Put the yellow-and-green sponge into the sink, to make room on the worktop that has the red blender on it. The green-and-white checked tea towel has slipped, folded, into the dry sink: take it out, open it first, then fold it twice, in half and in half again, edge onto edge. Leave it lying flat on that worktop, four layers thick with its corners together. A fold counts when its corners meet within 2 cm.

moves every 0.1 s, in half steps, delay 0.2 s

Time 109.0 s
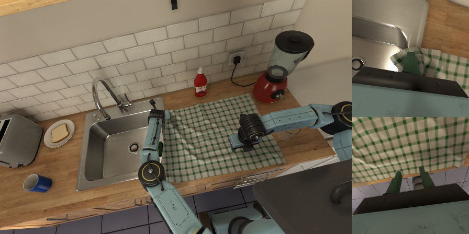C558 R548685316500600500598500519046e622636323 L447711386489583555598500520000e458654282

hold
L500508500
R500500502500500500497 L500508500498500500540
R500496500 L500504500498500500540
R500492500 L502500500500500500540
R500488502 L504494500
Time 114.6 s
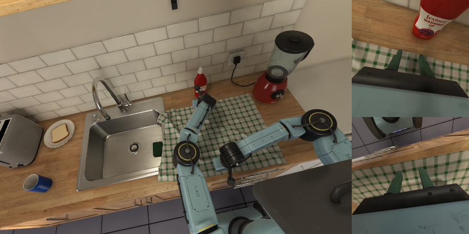C558 R531707299500600500402500481043e603640319 L508704401488579560598500519044e489650298

R498524496 L502522502
R498518500 L500518500
R498516500 L500516500
R500514500 L500514500
R500508500 L500508500
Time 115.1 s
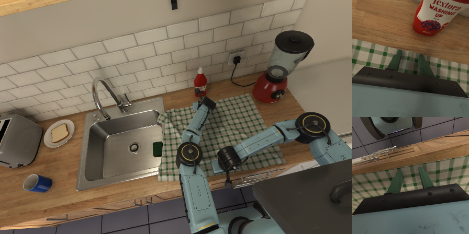C558 R530713298500600500402500481043e601645319 L508711402488579560598500519044e492654299

L500508500500500500500
R500502500
hold
hold
R500506502
R500508502
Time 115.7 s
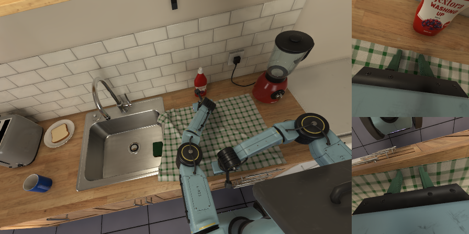C558 R530715298500600500402500481043e600646319 L508712402488578561598500520044e492655299

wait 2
R500506502500500500490 L500506500498500500490
R500504502500500500490 L500504500498500500490
R500504500500500500490 L500504500500500500490
R500504500500500500490 L500504498500500500490
R500504500500500500490 L500504498500500502490
R500502500500500500490 L498504500498500502490
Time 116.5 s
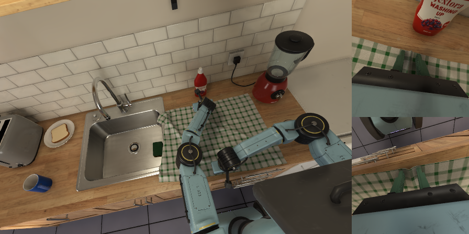C558 R530715298500600500402500481026e600646319 L508712402488578561598499520024e492655299

R500504500500500500490 L498504500498500500490
R500504502500500500493 L498504500500500500493
R500504500500500500494 L500504500500500500500
L500504500498500500495
R500504500500500500495
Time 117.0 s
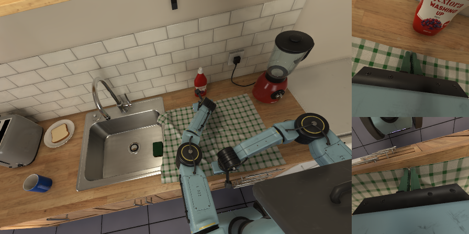C558 R530715298500600500402500481004e600646319 L509712402488578561598500519005e492655299

hold
hold
R500486498 L500488500
R500468496 L500470500
R502458496 L498456500e492468498
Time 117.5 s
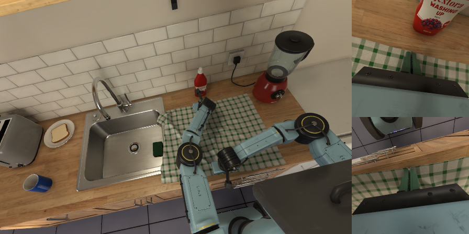C558 R530715298500600500402500481002e600646319 L508712402488579561598500520002e492655299

R504454496 L498452498
R504442498500498500500 L498442500502500500500
R504432500502498500500 L498432500504498500500
R506420500504498500500 L498418500
R506410498504498502500 L498412500502498502500
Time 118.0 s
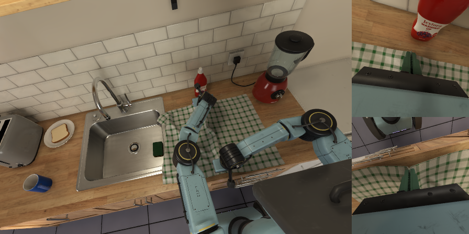C558 R531703297500600500402500481002e602639319 L508700401488578561598500519002e490648298

R506408500504498502500 L498408500504498502500
R506408500506498500500 L498408500504496502500e504452494
R506406500506498500500 L496406500504496502500e508452494
R508406498504498500500 L498406500504498500500e510456494
R510408500504496500500 L498408500504498500500e512458494
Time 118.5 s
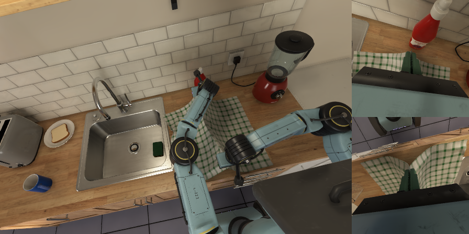C558 R532677297499600505402500479002e604626317 L508674401485576563597500522002e488637297

R510410502504496500500 L496408498504496502500e518458494
R518412504506494502500 L488410492504492502500
R530420503506488502500 L480416484506486500500
R538432507506482500500e542452483 L472426477506478500500
R544444511506476498500e550456485 L467440473504474500500
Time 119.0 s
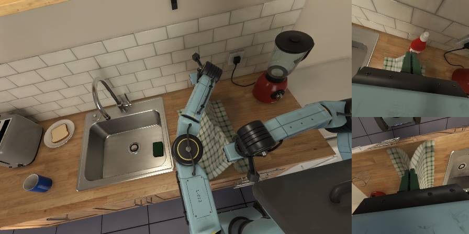C558 R535654297498600509403500475002e608613312 L506651400483574565597500526002e492625295

R550454511508474498500e554468489 L472458475502476500500
R554458513506472500500e562470489 L478470476502480500500
R556460515506472500500e564478491 L473470473504478500500
R556464515506474500500e564482489 L469466467504474498500
R556470515508472498500e564484487 L469468459504474498500
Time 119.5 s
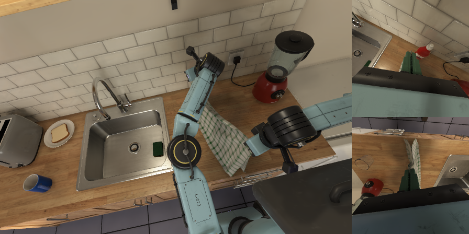C558 R549638301494599515412502452002e621603309 L498635393469571563589498546002e490617292

R556474517506472498500e560492491 L471472453504474498500
R552482517502472496500e552498491 L475478452502474498500
R546488515500470492500e544496489 L483486454498476496500
R544492515500470492500e538500493 L487492456498478494500
R544494515500472492500e538502493 L487492452500478494500
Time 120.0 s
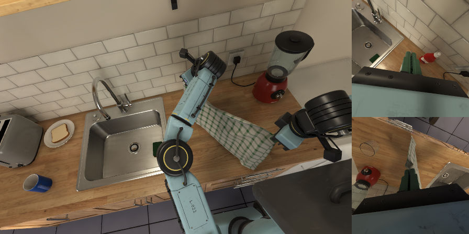C558 R564631305492598517428506431002e638600306 L491628381456570556575494566002e484611286

R544496515500472492500e540502489 L489496442500476494500
R544498515500470492500e538506491 L491498432498474494500
R544498515500470492500e538506491 L491498426498472492500
R544498517500472492500e538502487 L491498426498472492500
R546498517500472492500e540498483 L491498424498472492500e475478468
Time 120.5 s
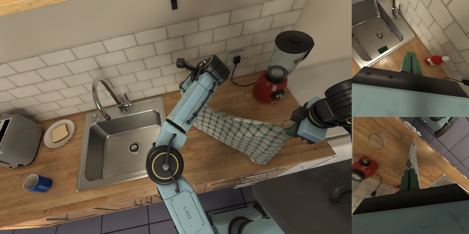C558 R575630309494599515448510415002e649600304 L488627367450573547560491579002e478607281

R544498515500472492500e538500483 L491498424498472492500e481466462
R538498511502474494500e530504489 L492496422498470492500e487460456
R530500509502478494500e524502490 L492498422498470492500e491460454
R522500508500482494500e516498488 L495500426498470492500e495460452
R518500506500482494500e512496490 L497500428500472490500e499462452
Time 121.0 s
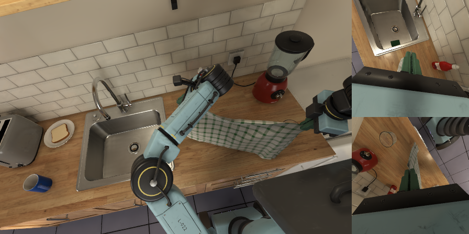C558 R587630313496599514473512405002e659601300 L486626347446578532537488592002e471600272

R516502504502482492500e508498494 L501500430500478492500e499462448
R516504502504482492500e508494490 L503500432500482492500e493470452
R514504500504480492500e508490486 L505502438502484492500e487484462
R512504500502480492500e506492490 L507502442502484494500
R510502502502484492500e504496494 L509502440500484494500
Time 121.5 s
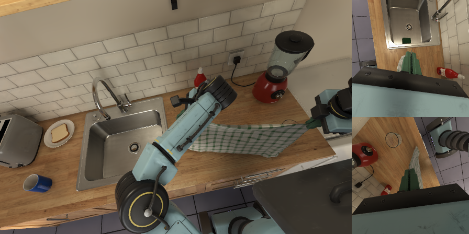C558 R592630314500599515491515402002e662600298 L486627328446582520514485598002e470590258

R508502502502486494500e502494492 L511504434500484492500
R508502500502488494500e504492490 L511504432502482492500
R508502500502488494500e504492492 L511502432502482494500
R508504500502488494500e502498496 L511502432502482494500
R508502500502488494500e502502498 L511504434502482492500
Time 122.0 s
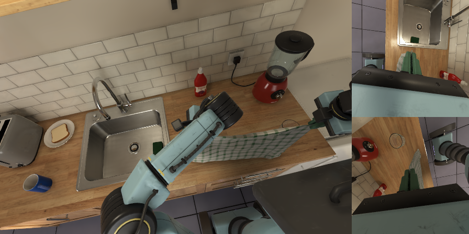C558 R595631314504598517507517402002e663598295 L488628310449585513498483599002e465588249

R506500500502488496500e502502500 L511504440502484492500
R504500500500490496500 L509502452502488494500
L505500474500492498500
L502500492
hold
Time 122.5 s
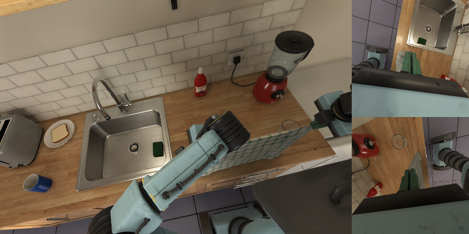C558 R596631314507598519518517403002e664598295 L491629293454588508482482597002e461587240

hold
hold
hold
hold
hold
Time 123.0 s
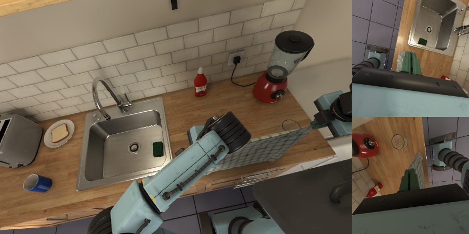C558 R596631315507598518518517403002e664598295 L491629292453588507481482597002e462587239

hold
hold
hold
hold
hold
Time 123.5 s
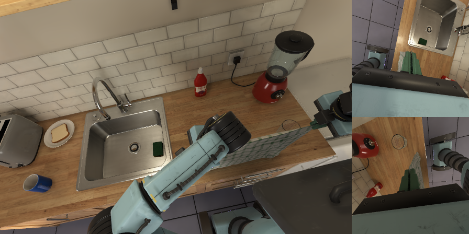C558 R596632315507598518518517403002e664598295 L491629292453588507481482597002e462587239

hold
hold
hold
hold
hold
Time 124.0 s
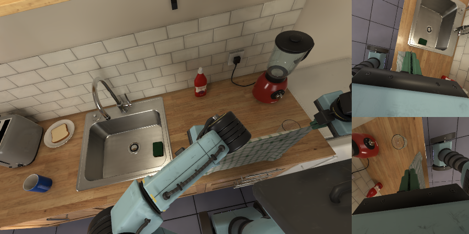C558 R596632315507598518518517403002e664598295 L491629292453588507481482597002e462587239

hold
hold
hold
hold
hold
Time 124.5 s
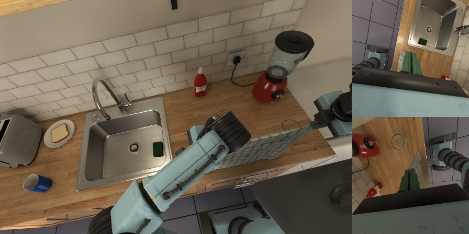C558 R596632315507598518518517403002e664598295 L491629292453588507481482597002e462587239

hold
hold
hold
hold
hold
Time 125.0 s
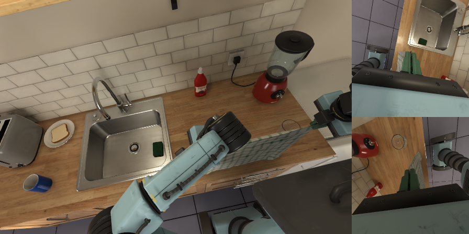C558 R596632315507598518518517403002e664598295 L491629292453588507481482597002e462587239

hold
hold
hold
hold
hold
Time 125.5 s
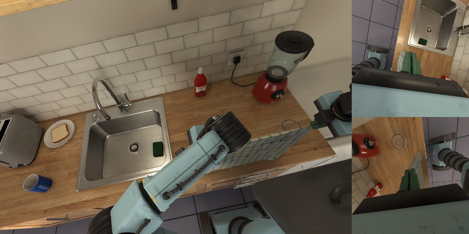C558 R596632315507598518518517403002e664598295 L491629292453588507481482597002e462587239

hold
hold
R500512502 L498514502
R500524504 L498528506
R498532510 L498534510500500498500
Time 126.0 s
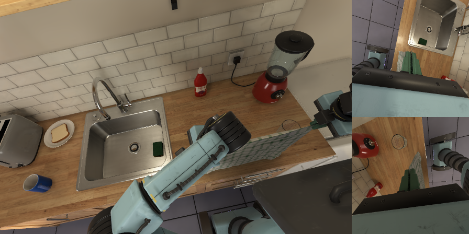C558 R596632315507598518518517403002e664598295 L491629292453588507481482597002e462587239

R496532516 L496534514
R495530526498498500500 L494532524498500500500
R495530534 L493530534496500500500
R495530540496500498500 L493528540496500498500
R493530540 L493530540496500498500
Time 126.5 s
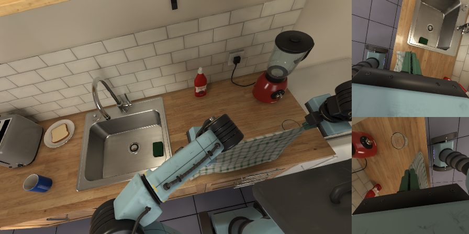C558 R595640319507598517519516403002e664602298 L490638297454588506481484597002e460590243

R491532542496500498500e486512516 L491534540
R491538546496500500500 L491538544496500500500
R491542548496500500500 L491540548
R491544550 L491542550496500498500e511514538
R491544550498500500500 L491546550
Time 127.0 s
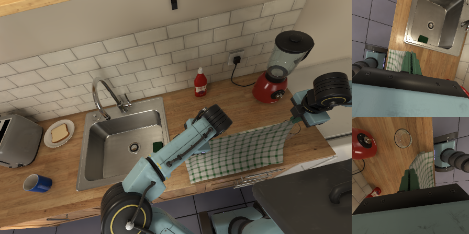C558 R593649331508599513519512402002e661606303 L488647309454589502481488597002e461593253

R491546550498500500500 L491548550498500500500
R491550554498500500500 L489552552498500500500
R489554558498500502500 L489554556
R489556558498500502500 L489554556500500500500
R489556556498498502500 L489554556498502500500
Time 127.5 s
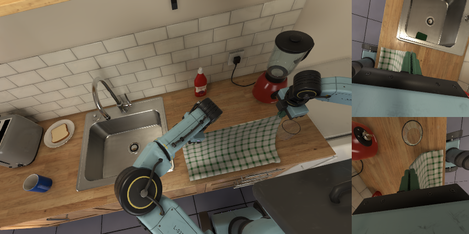C558 R591661343508599511519509402002e656613310 L486659321455589500480491598002e464599264

R489554556498498502500 L489554558
R489554556498500502500e472526519 L489554556498500498500e521532542
R491554552 L489554554e519536540
R491552550500500502500 L491550550e509550538
R491550548502500504500 L491550546e507550534
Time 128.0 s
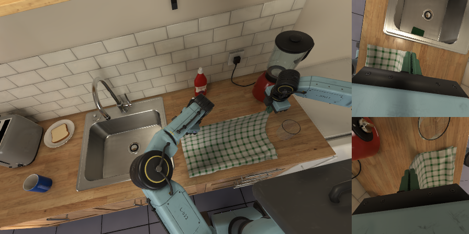C558 R588678361506599508519507402002e649622316 L482675339456590498480493598002e469608276

R491550546502500506500 L491550544504500500500
R493548544 L493548544
R493550542502498504500 L493550544e513554530
R491550544502498504500 L491550546502500502500e515556528
R491548544502500504500 L491550544504500502500
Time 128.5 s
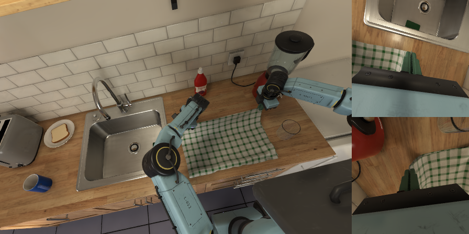C558 R585690372503600508519508402002e642630320 L480687350456590499480492598002e472620286

R493544540502500504500 L493544540
R495542536502500504500 L495540536
R495534530502500504500 L495534530502502500500
R494526524 L497528526504502500500
R496522522502500500500 L496522522
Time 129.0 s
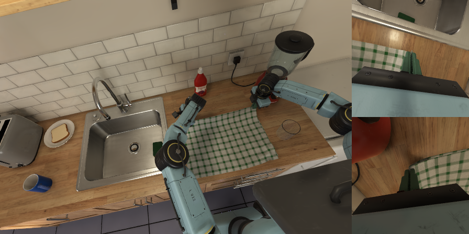C558 R583704384499600510519510402002e634640323 L477701362455589500480490598002e478633293

R496522522504500500500 L496520522502500500500
R496524522 L496522522502500500500
R496522522504500500500 L496522522504500502500
R494522520 L496522522
R496520520502500500500 L496522520502500500500
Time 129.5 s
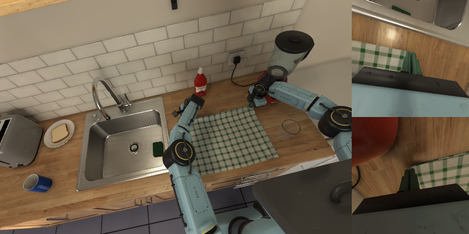C558 R582710390498599512519512403002e627645324 L476707368455589502481488597002e484641296

R498512514 L498514512502500500500
hold
R500500500
hold
R500502500500500500540 L500500502500500500540
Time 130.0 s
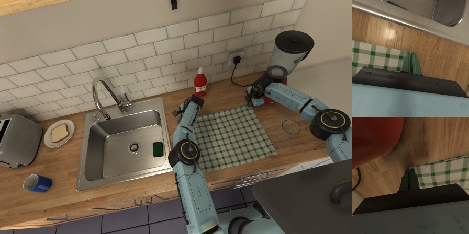C558 R581713394498599513519513403002e622649324 L476711372454589504481486597002e488646298

R500500500500500500540 L500498502500500500540
R500496500500500500540 L500496500500500500540
R498492500500500500540 L500494500500500500540
R498488500500500502538 L500490500500500500538
R500478502 L504476502
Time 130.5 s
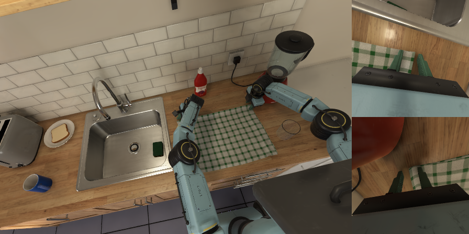C558 R581713394498599513519513403038e622649324 L476711372454589504481486597038e488645298

R500464502500500500500 L506464502
R498456498 L510458504
R498454494 L510456504
R498464488500494500500 L514464504500506498500e502476498
R496474480498490498500 L518476502498512496500e498476496
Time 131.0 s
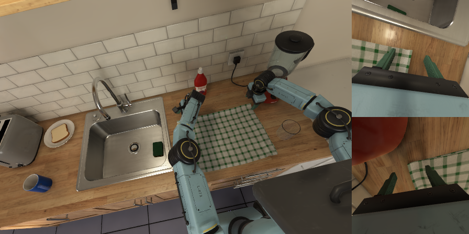C558 R581705394497599513519514403076e622645324 L477702372454589504481486597076e488642298

R491484464496482498500 L516484502498520494500e488478494
R487486450496474498500 L518488504498526494500
R487486440496470496500 L522490504498530492500
R485484434494470496500 L526490503498532492500
R483486432494470496500 L526492503496530492500
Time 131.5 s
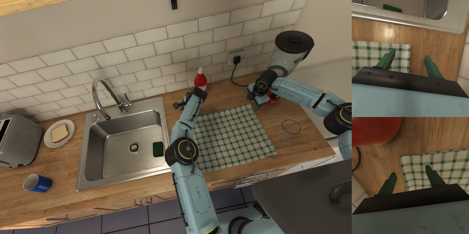C558 R579699384497599511534511407076e630639323 L482696373459591510497488599076e487636296

R483488432494468498500 L528492503496530492500
R485488434494468498500 L528492503498532490500
R485486432494468496500e512480496 L528492503498532490500
R483486432494468496500e508480496 L530494503496530492500
R481490434494470496500e506486496 L532494503496530492500
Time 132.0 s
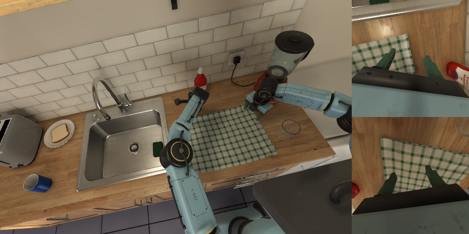C558 R575695366498600505561506421076e638635322 L490694374471594518526489596076e482633294

R481494436494470498500 L534498505498532492500
R477496438494470498500 L532498505498532492500
R475500444496470498500 L532500505496530496500
R475504450498470498500 L532502505498528500500
R473508453500472500500 L534506505498528502500e514498506
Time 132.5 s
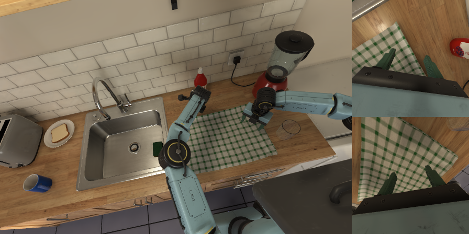C558 R569693348500600500581500441076e639631321 L498693375483596523553489584076e481633294

R471510453500472500500 L536508507498530502500
R469512455498472500500 L538508507498530502500
R469514457498470500500 L536512507498528504500
R467514455500470500500 L538512509498528504500
R469512455500472500500 L540512509498530502500
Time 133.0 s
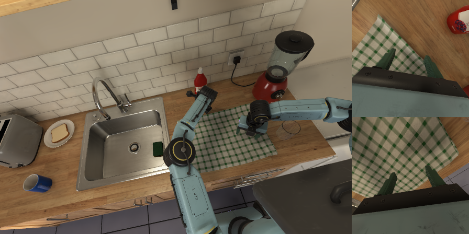C558 R561695335500600500594500466076e635632322 L508694377487596525574493567076e485634295

R469512455500472500500 L540512509498530502500
R467514455500472500500 L538512509498528504500
R467514455500470500500 L540512509500528504500
R469512455500470502500 L540512509500528502500
R469512455500472500500 L540512507498528502500
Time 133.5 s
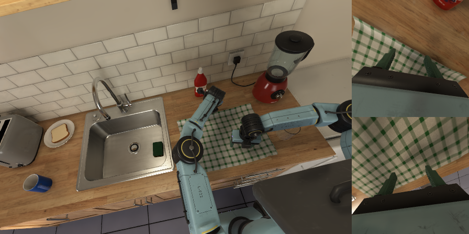C558 R554699324501600500599499490076e628633322 L518698380490596526588496547076e491637298

R471512459500474500500 L536510507498528502500
R475510464498478500500 L530508505498524502500
R481508474498484500500 L522506506500516502500
R490504486500492500500e490498498 L514504504500508502500
Re496492498 Le508496500
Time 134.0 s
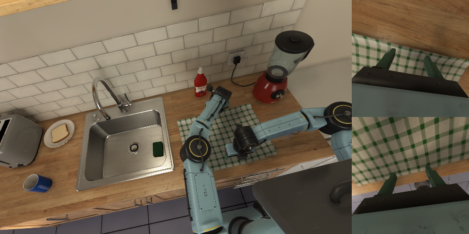C558 R545702312500600500599500517076e619635322 L528701382494596527598500522076e498641300

hold
R500500500
R500504500 L498504500
R502522498 L500520500
R504538498 L500536500
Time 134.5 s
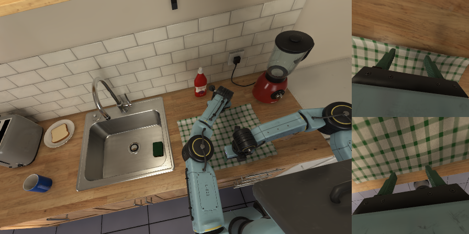C558 R545702311500600500598500519076e617634322 L530701382494596527598500519076e500641300

R504542498 L500540500
R502538498 L500534500
R500528498 L502526500
R500520500 L502520500
R500518500 L500518500
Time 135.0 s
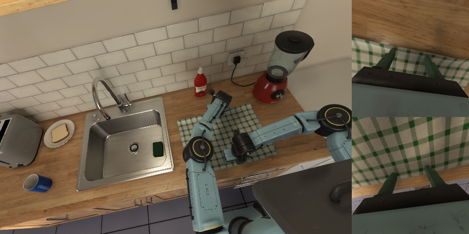C558 R545712310500600500598500519076e617639323 L529709382494596527598500520076e501645300

R500518500 L500516500
R500510500 L500512500
hold
hold
hold
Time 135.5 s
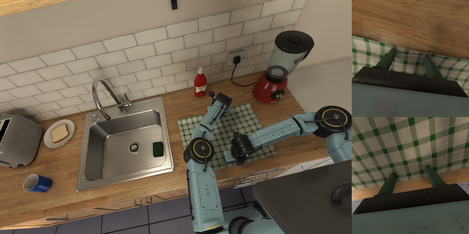C558 R545715310500600500598500519076e617641323 L530712382494596528598500520075e501648301

R500510500500500500490 L500510500498500500490
R500512502500500500490 L500512500498500500490
R500514500500500500490 L500512500500500500490
R502514500498500500490 L496512500500500502490
R502514502498500500490 L496512500498500502490
R500514502500500500490 L496512500498500502490
R500514502500500500490 L496512500498500502490
